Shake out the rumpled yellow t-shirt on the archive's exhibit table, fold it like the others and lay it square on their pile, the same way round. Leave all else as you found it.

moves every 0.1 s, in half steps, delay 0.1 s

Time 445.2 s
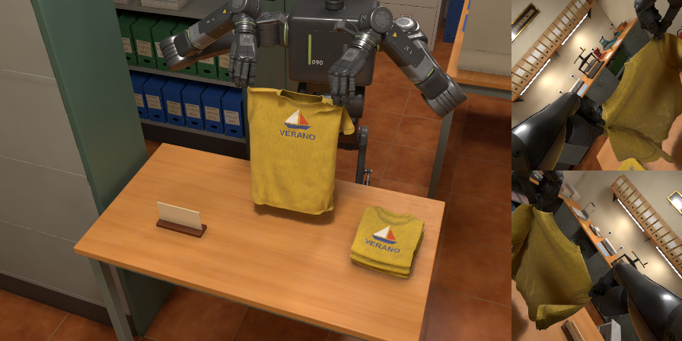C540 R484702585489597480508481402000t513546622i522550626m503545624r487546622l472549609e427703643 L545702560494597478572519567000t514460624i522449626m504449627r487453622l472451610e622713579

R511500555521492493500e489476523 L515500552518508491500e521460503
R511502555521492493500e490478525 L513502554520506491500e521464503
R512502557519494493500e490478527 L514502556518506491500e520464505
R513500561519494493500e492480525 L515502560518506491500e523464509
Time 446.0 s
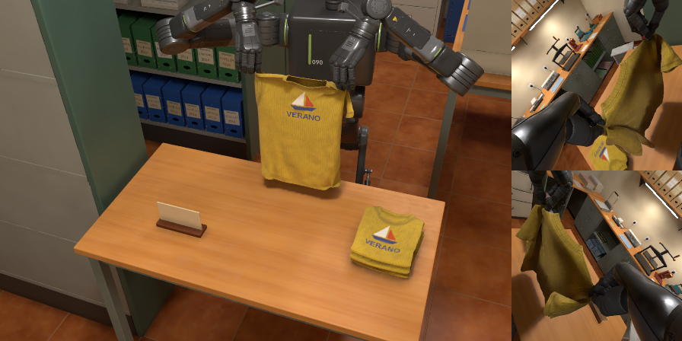C540 R489703606498600502516502401000t513547622i522550626m503545624r487546622l472549609e423696652 L549703582503600500578498562000t514460624i522448626m504449627r487453622l472451610e630699582

R514506567518494491500 L514506565517506494500e519468512
R512508559519494493500 L514508556519506493500e505486505
R510508549519496493500 L511508547519506493500
R507510539517494494500 L509510539519504493500
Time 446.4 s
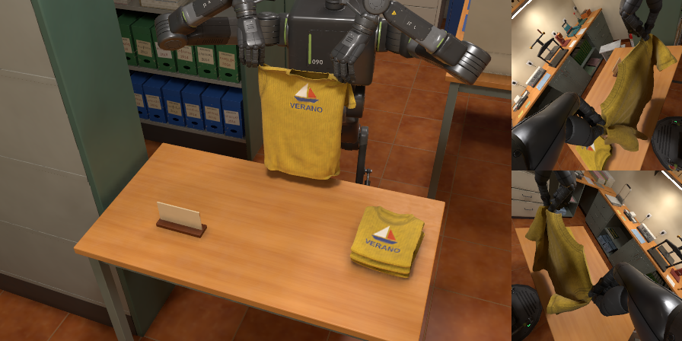C540 R491705620503599515520514403000t513547621i522550625m503546624r487546622l472549609e421695658 L552705595508599513580486558000t514460624i522448626m504449627r487453622l472451610e634693584

R507514527515494494500 L506514525515504494500
R506520515513496495500 L505520513513504495500
R509534504 L509536504
R512548499 L514550499t506463479i496525487m501515492
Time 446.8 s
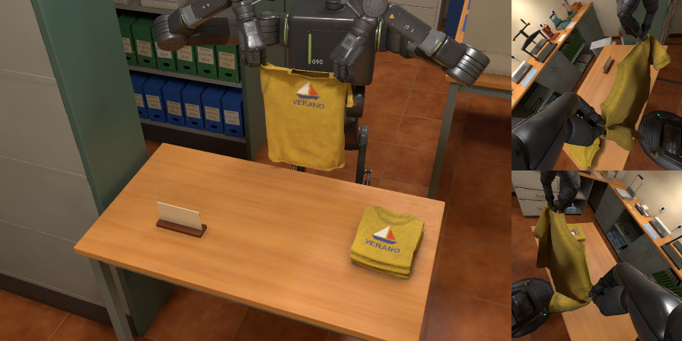C540 R492708624506597522523521405000t513547621i522549625m503546624r487546622l472549609e421696659 L553708599511597520581479555000t514460624i522449626m504449627r487453622l472451610e633694583

R517554496 L519554495t506464481i496524488m501514492
R520548491498500500500 L522546490498500500500t507460477i496527486m501515491
R526538479496500501500 L526538479496500501500t508457473i495529484m502517490
R527530467494500501500 L527530467
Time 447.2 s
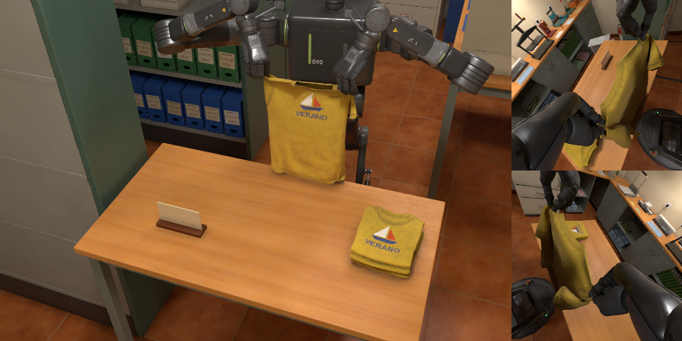C540 R496719622506597522523520405000t513547621i522549625m503546624r487546622l472549609e420701658 L557719597511597520581479555000t514460624i522448626m504449627r487453622l472451610e640702585

R524526453494500501500 L524528455497500503500
R518526448494500501500 L518526448495500503500t506463479i496525487m502514492
R509528451495502503500 L509528451492498502500t505470485i496521490m502512493
R500530457493504504500 L500528457492498502500t505468484i496522489m502513493
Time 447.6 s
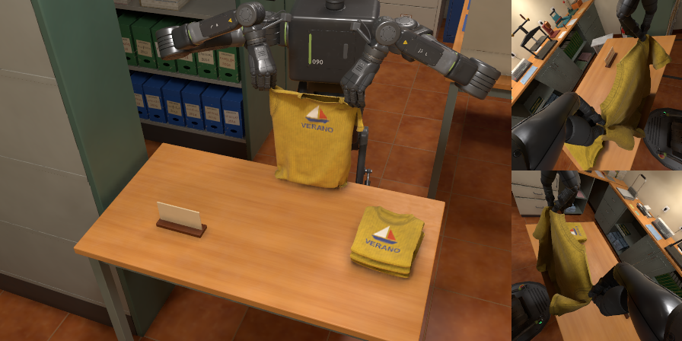C540 R499724614505598520523518404000t513547621i522549625m503546624r487546622l472549609e422703653 L560724589510598517581482555000t514460624i522448626m503449627r487453622l472451610e645707587

R491532461491504504500 L493532463492496502500t506464481i496525488m502514493
R485532464491506504500 L488532466490494502500t507460477i495527486m502515491
R483534465491506504500 L486534466490494502500t508457473i495529484m503516490
R483534465491506504500 L484534467490494502500t508457473m504515491
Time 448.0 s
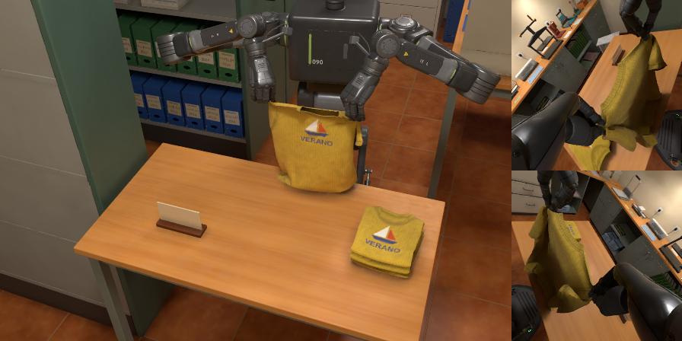C540 R497731605502599514519513403000t513547621i522550625m503546624r487546622l472549609e423707651 L558731580508599512579487559000t514460624i522448626m504449627r487453622l472451610e646712587

R481536465491506504500 L483536465493494504500e491528498
R481536463491506504500 L482538467491494504500e491532498
R481538465491506504500 L482538467490494502500
R481536465491506504500 L482536467490494502500
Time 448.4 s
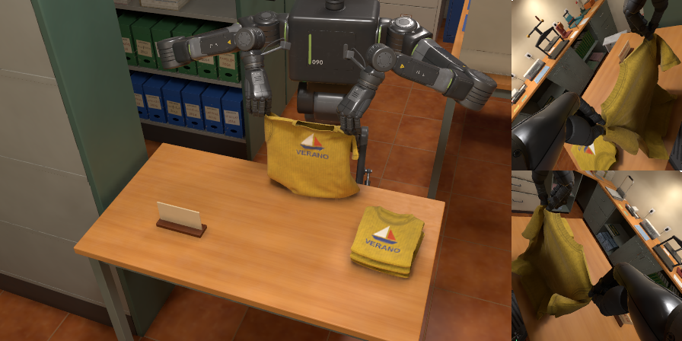C540 R494738598501600509516509402000t513547621i522550625m503546624r487546622l472549609e422710652 L554738574506600507578491562000t514459624i522448626m503449627r487453622l472451610e644716587

R481536465491508504500 L484534467492496502500
R481536465493508504500 L484536467492496502500
R483536465495506503500 L486536466494494501500
R484536467495504503500 L486538466494494501500
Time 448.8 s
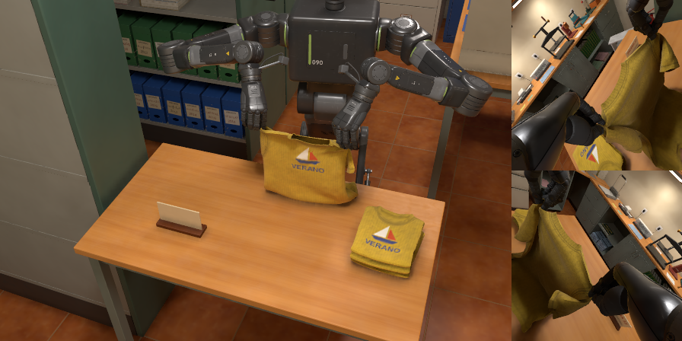C540 R490745591499600505512505401000t513547621i522550625m503546624r487546622l472549609e422715653 L551745567504600502576495565000t514459624i522448626m503449627r487453622l472451610e642720587

R484536467496504501500 L486538466497496503500
R484536467496506501500 L486538466497496503500
R486538466496506501500 L486538466496496501500
R486536466495506503500 L486536466496496501500
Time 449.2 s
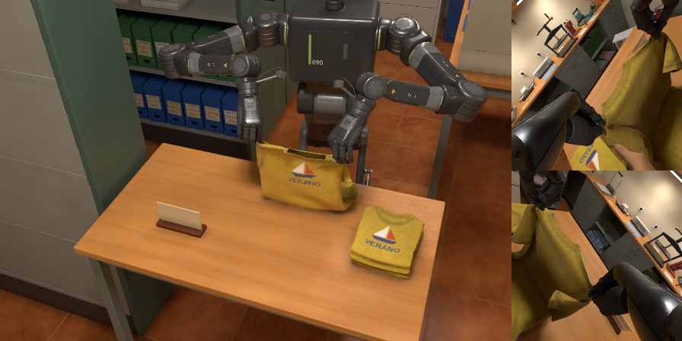C540 R487754583498600502508502400000t513547621i522550625m503546624r487546622l472549609e423719653 L547754559503600500573497568000t514459624i522448626m503449627r487453622l472451610e639726586

R486536468 L488534468496496501500
R487532472496504501500 L489532472496496501500
R490526478 L493526479496496501500
R494516485498502500500 L495518487
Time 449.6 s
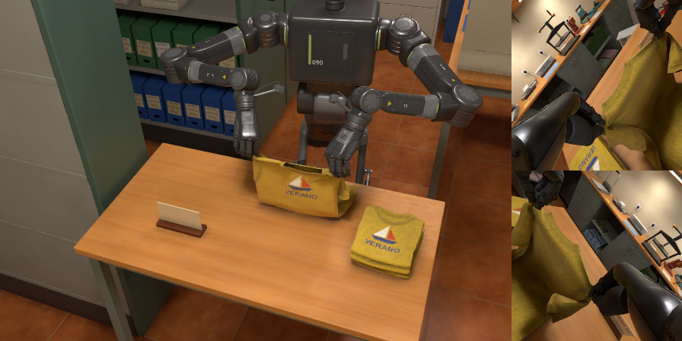C540 R484760578497600501506501400000t513547621i522550625m503546624r487546622l472549609e423722652 L545760553503600499572499570000t514459624i522448626m503449627r487453622l472451610e637728586

R498508492499502502500 L498508492
Lt506463479i496525487m502514492
R500498502 Lt505470485i496521490m502512493
Lt504478491i497517493m501510495
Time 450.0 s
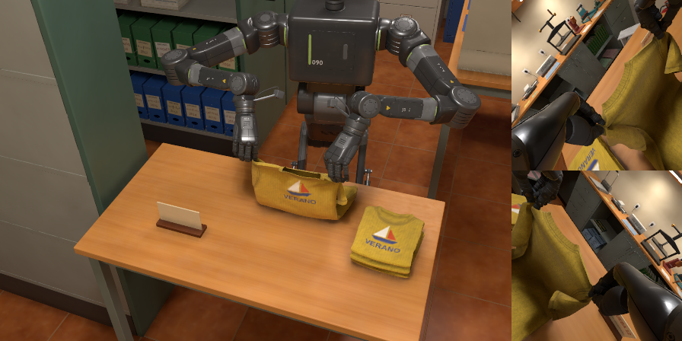C540 R484762576496600500505500400000t513547621i522550625m503546624r487546622l472549609e424723651 L544762552503600498571500570000t514459624i522448626m503449627r487453622l472451610e636730586

hold
Lt503478491
Li496516493m502510495
hold
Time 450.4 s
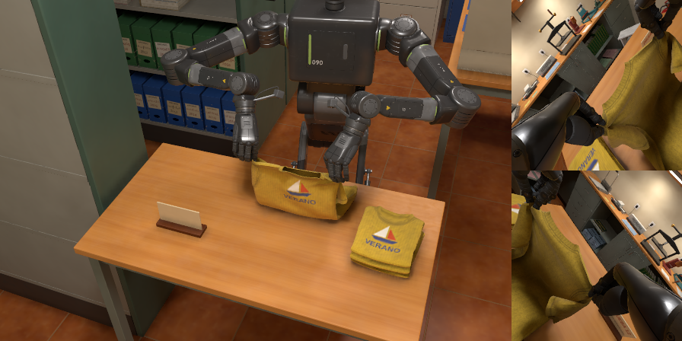C540 R484762576496600500505500400000t513547621i522550625m503546624r487546622l472549609e424723651 L544762552503600498571500570000t514461625i523449626m502449627r487453622l472451610e636730586

hold
hold
Li495514494
hold
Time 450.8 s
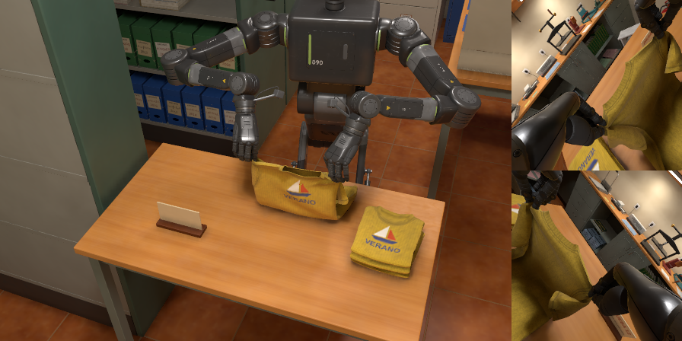C540 R484762576496600500505500400000t513547621i522550625m503546624r487546622l472549609e424723651 L544762552503600498571500570000t515461625i525451625m503449627r487453622l472451610e636730586

hold
Li493512495
hold
hold
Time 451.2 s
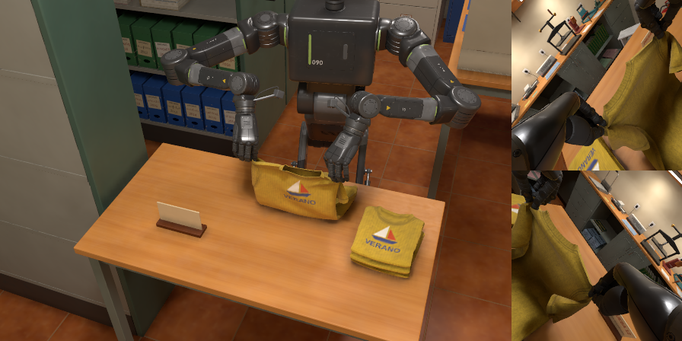C540 R484762576496600500505500400000t513547621i522550625m503546624r487546622l472549609e424723651 L544762552503600498571500570000t513461625i521450626m503449627r487453622l472451610e636730586

Li498515494
hold
hold
Lt507476490i501516493
Lt507472488i501518492m502512494
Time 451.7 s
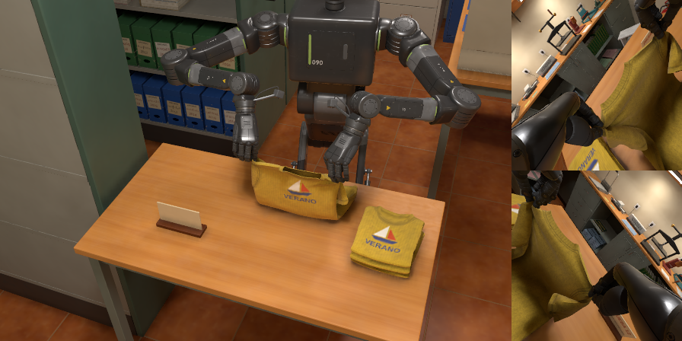C540 R484762576496600500505500400000t513547621i522550625m503546624r487546622l472549609e424723651 L544762552503600498571500570000t510461624i518449625m503448628r487453622l472451610e636730586

Lt507468485i499520491m502514493
Lt505475489i496515493m501511494
Lt504477491i496514494
hold
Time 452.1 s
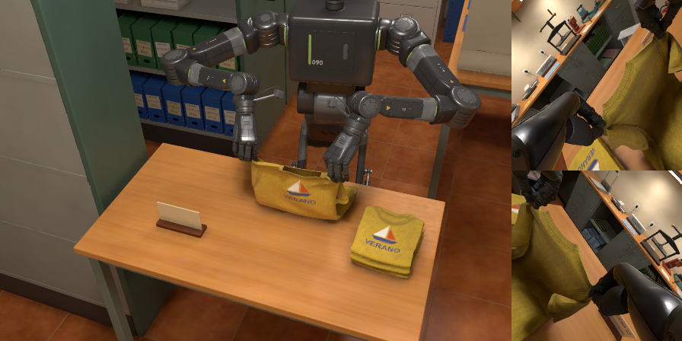C540 R484762576496600500505500400000t513547621i522550625m503546624r487546622l472549609e424723651 L544762552503600498571500570000t513461625i522450626m505448628r487453622l472451610e636730586

Lt506475490i499517493
Lt507477491i502516494
Lt507473489i500517493m502512494
Lt505476491i499515494
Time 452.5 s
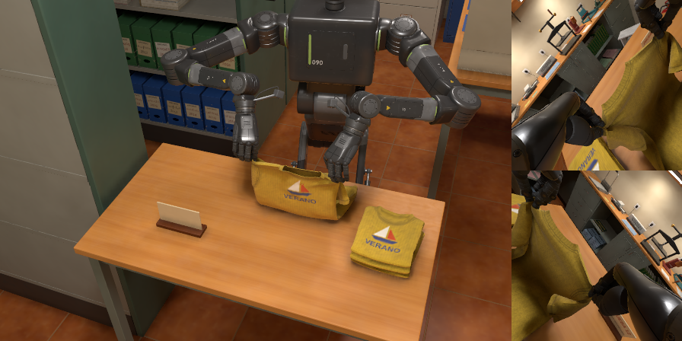C540 R484762576496600500505500400000t513547621i522550625m503546624r487546622l472549609e424723651 L544762552503600498571500570000t512461625i521450625m503447628r487453622l472451610e636730586

hold
Lm500511494
Lt507476490
Lt508472487i502517492m501513493
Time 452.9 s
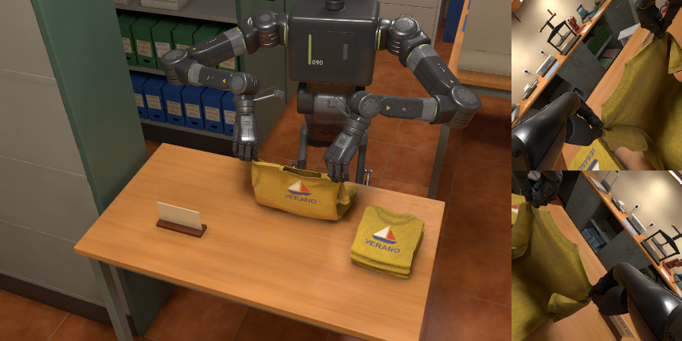C540 R484762576496600500505500400000t513547621i522550625m503546624r487546622l472549609e424723651 L544762552503600498571500570000t510462625i517450625m504447628r487453622l472451610e636730586

Lt509467484i502520491m503514492
Lt509464481i500522489m503515492
Lt508465483i498522490m501515492
Lt505473488i498517492m497513493
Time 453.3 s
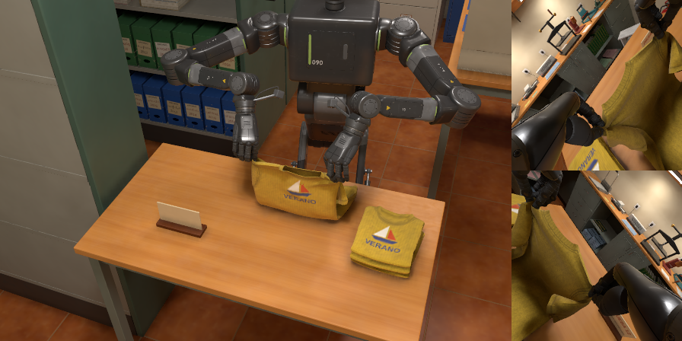C540 R484762576496600500505500400000t513547621i522550625m503546624r487546622l472549609e424723651 L544762552503600498571500570000t513461624i522450626m507447628r487453622l472451610e636730586

Lt505477491i498514494m498512494
Li498514494
hold
hold
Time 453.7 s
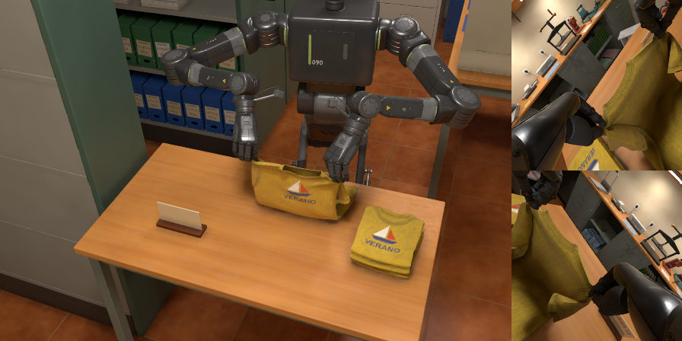C540 R484762576496600500505500400000t513547621i522550625m503546624r487546622l472549609e424723651 L544762552503600498571500570000t513461625i523451625m502449627r487453622l472451610e636730586

hold
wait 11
R497498495 L499498494498500500500
R494500485498500500500 L496500484
R490502474496502501500 L489502472498500500500
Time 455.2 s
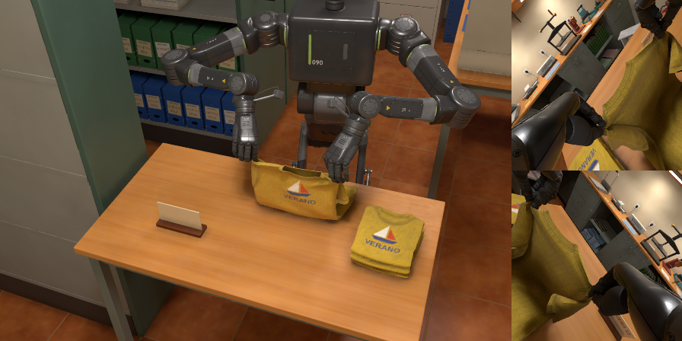C540 R483762575496600500505500400000t513547621i522550625m503546624r487546622l472549609e424723651 L544762550502600497571500570000t513461625i523451625m502449627r487453622l472451610e635730586

R488504468 L487504462497500503500t505474489i496515493
R485506464496502501500 L484504461497502503500t504477491i496514494
R486504466496502501500 L486504460496502501500t505472488i496516493m502511494
R487502472 L488502468496502501500t505468485i494517492m503512493
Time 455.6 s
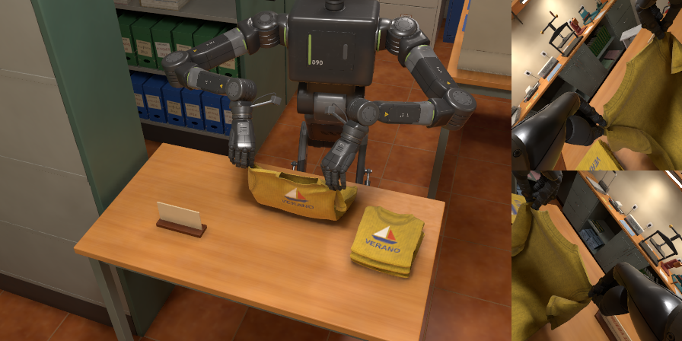C540 R480763568496600498504498400000t513547621i522550625m503546624r487546622l472549609e425724649 L540763543501600496572502570000t514461625i526452625m502449627r487453622l472451610e631730585

R491500480 L490502478t506464481i493518491m503513492
R497500488 L497500488t508461478i495523488m502515491
Lt509458474i495525486m499518490
Lt508464480i496521489m500516491
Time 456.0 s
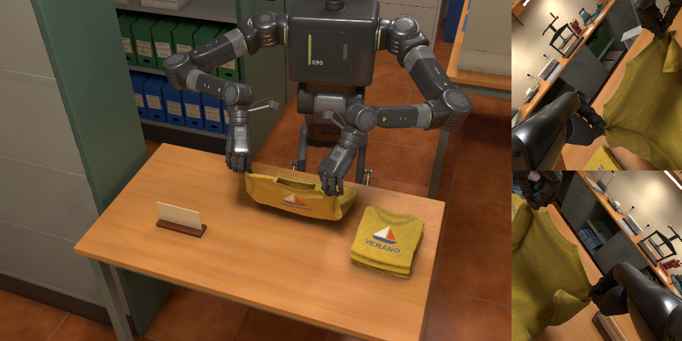C540 R479764565496600497504497400000t513547621i522550625m503546624r487546622l472549609e426725648 L539764539501600495572503569000t512460624i522451625m505447628r487453622l472451610e630731584

Lt506471487i497517492m500513493
Lt505478491i497514494m501511494
hold
hold
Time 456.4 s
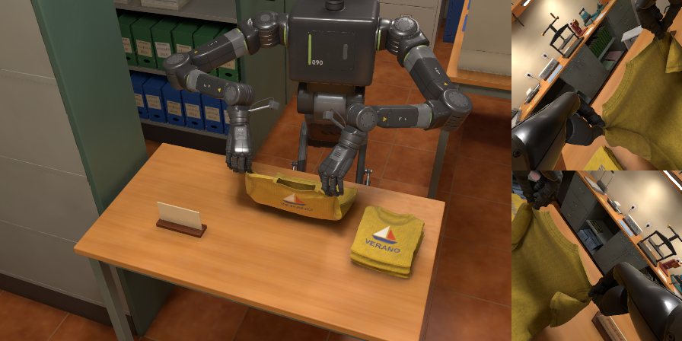C540 R479764565496600497504497400000t513547621i522550625m503546624r487546622l472549609e426725648 L539764539501600495572503569000t512460624i522450626m505447628r487453622l472451610e630731584

R500500502 L502500501m500512494
R500510502e504526499 L502510501e494524501
R500526502e508560498 L502528501e491556504
R500546502e510586498 L500546502e487582505
R500556502e510594498 L500556500e487590505
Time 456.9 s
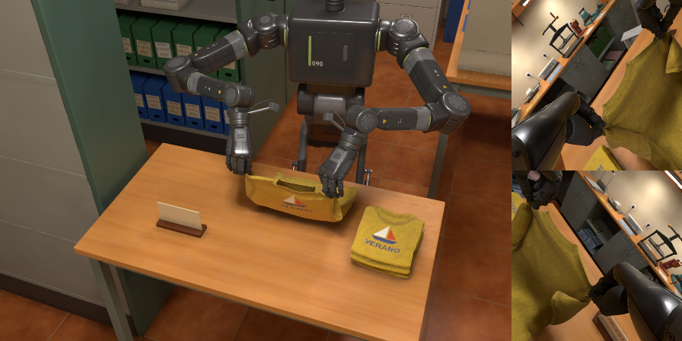C540 R479768565496600497504497400000t513547621i522550625m503546624r487546622l472549609e427734648 L539768539501600495572503569000t511460624i522450625m503447628r487453622l472451610e628740585

R502560501e510594498 L502560500e487590505
R502554501e509586496 L502556501e490582502
R500546502e507578494 L502546501e490574500
R500542502e509578494 L502542501e489572498
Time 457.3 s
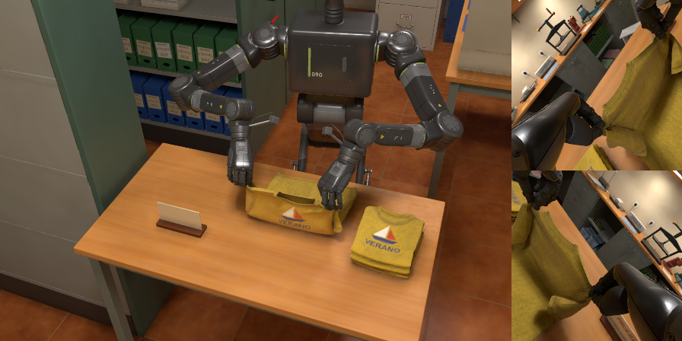C540 R479779564496600497504497400000t513547621i522550625m503546624r487546622l472549609e428751648 L539779539501600495572503569000t511460624i522450625m503447628r487453622l472451610e626756585

R502536501e510576491 L502536501e487570497
R500520502e510562489 L502518501e487556497
R500504502e508538492 Le489532498
hold
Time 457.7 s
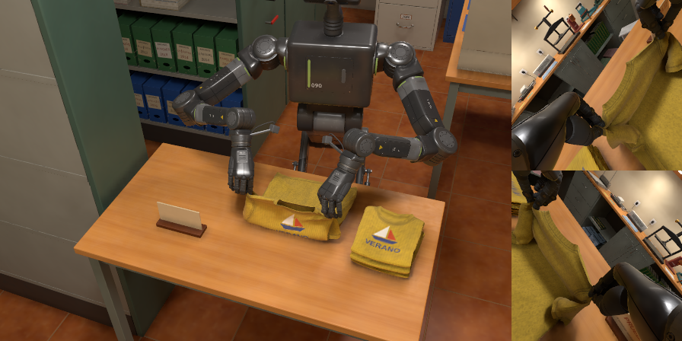C540 R479786565496600497504497400000t513547621i522550625m503546624r487546622l472549609e430763646 L539785539501600495572503569000t511460624i522450625m503447628r487453622l472451610e624767585

hold
hold
hold
hold
